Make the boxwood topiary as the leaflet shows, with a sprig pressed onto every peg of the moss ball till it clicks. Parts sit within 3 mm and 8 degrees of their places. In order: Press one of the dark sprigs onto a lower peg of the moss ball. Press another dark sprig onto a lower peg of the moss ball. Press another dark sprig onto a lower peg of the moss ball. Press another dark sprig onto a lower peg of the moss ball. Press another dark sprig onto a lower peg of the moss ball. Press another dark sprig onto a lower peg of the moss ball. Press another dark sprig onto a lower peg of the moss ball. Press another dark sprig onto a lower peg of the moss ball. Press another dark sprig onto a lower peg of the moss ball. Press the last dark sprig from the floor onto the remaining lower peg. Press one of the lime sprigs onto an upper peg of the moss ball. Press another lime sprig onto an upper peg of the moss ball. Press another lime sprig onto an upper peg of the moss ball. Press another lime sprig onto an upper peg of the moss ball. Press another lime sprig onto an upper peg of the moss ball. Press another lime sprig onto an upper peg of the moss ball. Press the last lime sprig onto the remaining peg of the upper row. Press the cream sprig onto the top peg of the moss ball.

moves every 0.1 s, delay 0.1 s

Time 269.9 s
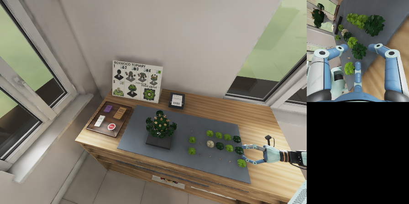C548 R634683321416543533540590484057t500463646i532519647m468518647e632595272 E515548

R495503502t500502500i498498500m502498500
R495502501t500502500i497498499m503498499
R495502501t500500501i499499500m501499500
R496503502t500502500i496498500m504498500
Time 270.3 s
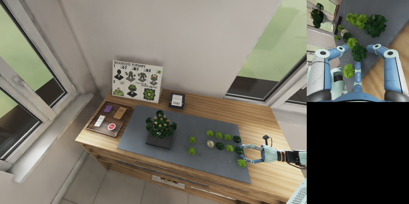C548 R632684322416543533540590484049t500466646i528516646m472516646e632595273 E515548

R497503502t500501500i499499500m501500500
R498502501i502501501m498501501
R499502500
hold
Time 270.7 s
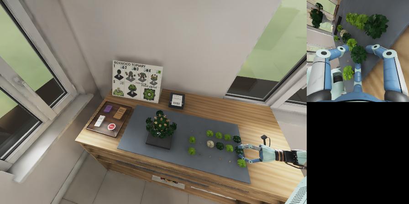C548 R631685323416543533540590484048t500467646i527516646m473516646e631595273 E515548

R500501500
R500501500
R500502500
hold
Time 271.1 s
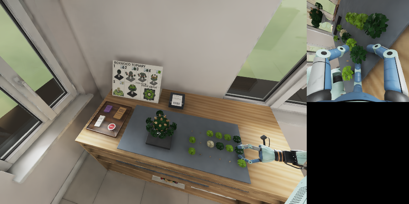C548 R631686322416543533540590484049t500467646i529516647m471516647e631596273 E515548

R500500500
R500498500
Rm500502500
Rm500501500
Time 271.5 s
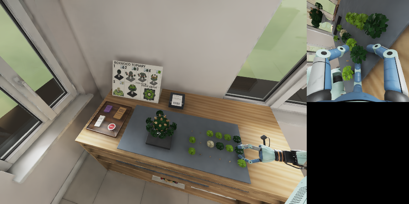C548 R631685322416543533540590484050t500467646i529516647m472516647e631595273 E515548

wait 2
Rt500501501i497499500m502498500
R500499500t500504501i495497500m504497500
R500499501t500504500m504497500
Rt500506500i495497500m505497500
Rt500506500i495497500m505497500
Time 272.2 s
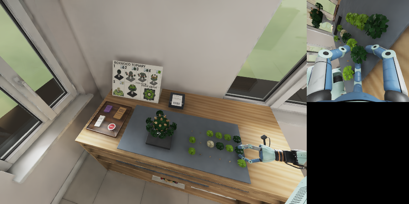C548 R631685323416543533540590484041t500471647i524514647m475514647e631595273 E515548

Rt500505500i495497500m505497500
Rt500506500i495497500m505497500
Rt500501499i498499499m501500499
Rt500504498i495497497m505498498
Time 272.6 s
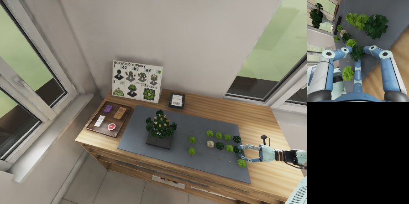C548 R631685323416543533540590484032t500476648i521512648m479512647e631595273 E515548

hold
Rm504497498
hold
R500501500
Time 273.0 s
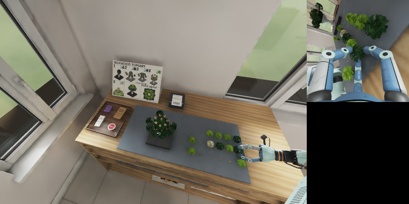C548 R631685323416543533540590484031t500476647i520512646m480512646e631595273 E515548

hold
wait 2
Rm502497499
hold
hold
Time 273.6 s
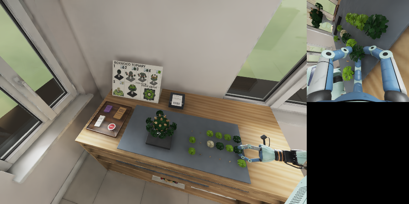C548 R631685323416543533540591484031t500475647i520511646m480511646e631596273 E515548

hold
R500499499t500506498i495496498m504497498
R500498499t500507498i494496498m505496498
R501497500
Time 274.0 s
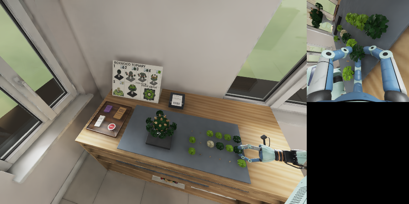C548 R631685323416543533540590484031t500476647i520511646m480512646e631595273 E515548

R501496500m505495498
R500496500i494495497
R500496500
R500495500
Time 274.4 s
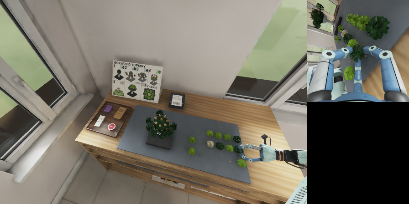C548 R631683323416543533540590484030t500476647i520511646m480511646e631594273 E515548

R500494500
R500494500
R500494500
R500495500
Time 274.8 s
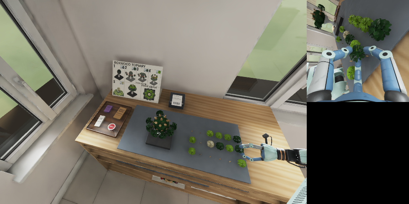C548 R631681323416543533540590484030t500476647i519511646m480511646e631591273 E515548

R500497500
R500498500
hold
hold
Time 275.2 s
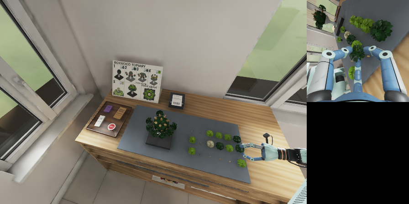C548 R631680323416543533540590484030t500476647i519511646m480511646e631590273 E515548

hold
R500495500500500501500t500508497i494494497m505495497
R500489500m506494497
R498482501499501501500
R494478503497502503500
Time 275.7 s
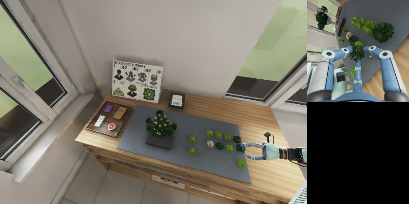C548 R631675323415542533539591484030t500476647i519511646m480511646e631586273 E515548

R487475507495504506500
R481474509494506509500
R476476511492508511500
R473480513491509512500
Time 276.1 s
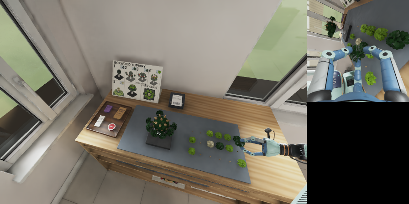C548 R623664327414535537526593472030t500476647i519511646m480511646e628577275 E515548

R470484514490508513500
R470487513490507513500
R471489513490508512500
R471490513490508512500
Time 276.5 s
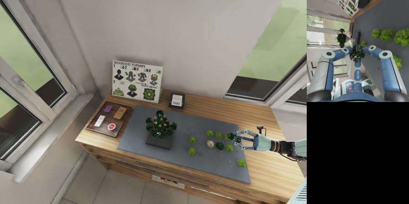C548 R610658333413525543504590456030t500476647i519511646m480511646e623570279 E515548

R471492513489507512500
R469493514489506513500i495493498m505495498
R469494514489506512500
R468494514488506512500
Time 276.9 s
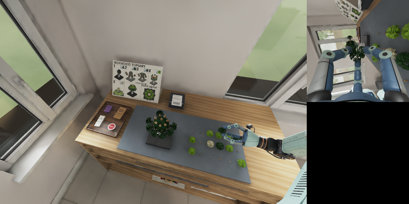C548 R597655339414517548483580442030t500476647i520511647m480511646e618567284 E515548

R467494515488505512500
R467495515488505512500
R466496516487505511500
R465496516487505511500
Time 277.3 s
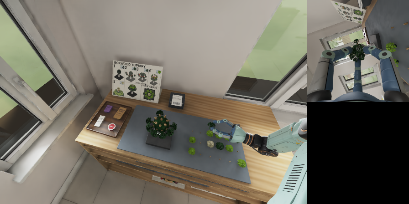C548 R582652346416512552466563430030t500476647i520511647m480511646e610565290 E515548

R463496517487504511500
R462496517487504511500
R462497518487504511500
R461498518487504510500
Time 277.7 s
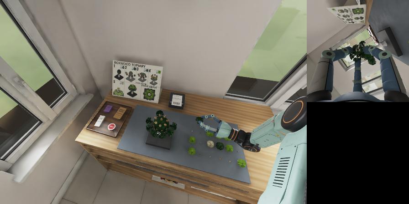C548 R565650353417508555452541422030t500476647i520511647m481511646e600563297 E515548

R459498518488503509500
R458499518489503509500
R459501518489503509500
R459503517489502508500
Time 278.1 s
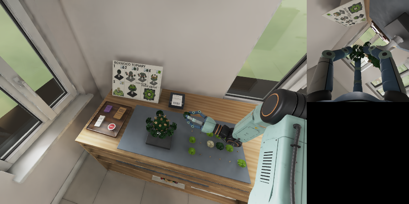C548 R548650361418507557445520419030t500476647i520511647m481511646e588562304 E515548

R461503515491502507500
R464504513493502505500
R469504510495502504500
R475504507497501503500
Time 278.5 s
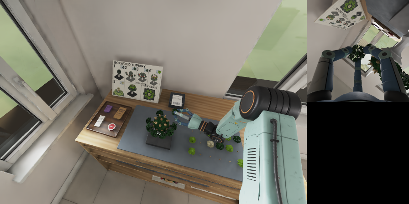C548 R532652367419507559442506419030t500476647i520511647m481511646e576564308 E515548

R481504503m503495498
R487503500499500500500
R493502499
hold
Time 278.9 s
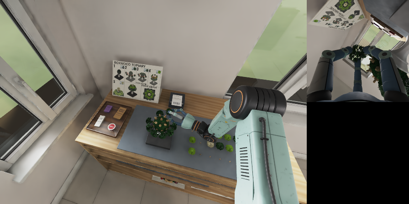C548 R526653368419507559441504419030t500476647i519511647m480511646e572565310 E515548

hold
hold
R500500499501500499500
R500500497504500498500
R499500495504500498500
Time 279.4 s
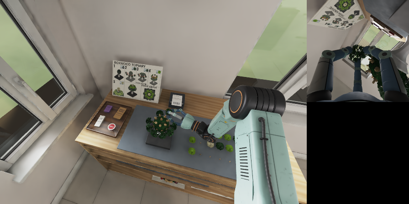C548 R526653367419507559442507419030t500476647i519511647m480511646e572565310 E515548

R498500495502500499500
R497500496
R497500496
R497500496
